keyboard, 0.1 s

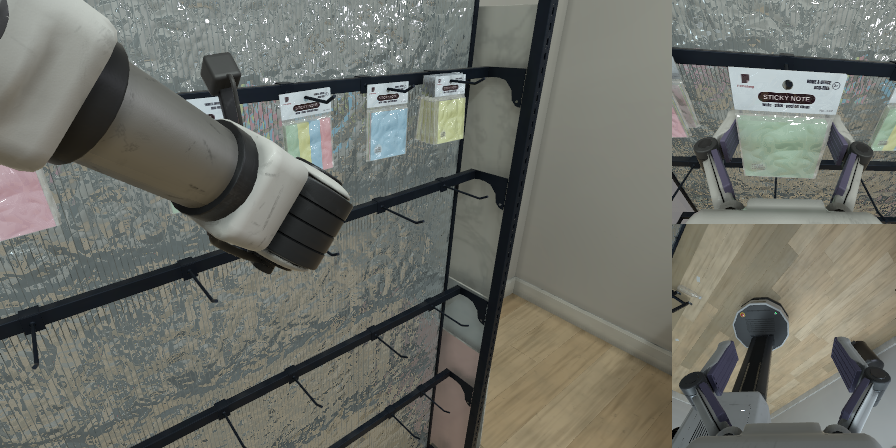R 677 70 291, 0 100 0, 99 0 -16, 96. L -161 130 459, -58 0 81, 81 0 58, 82. Camera 1383, -1 44 90, 100 2 0

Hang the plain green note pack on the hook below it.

L> d3 r2 s3 x10
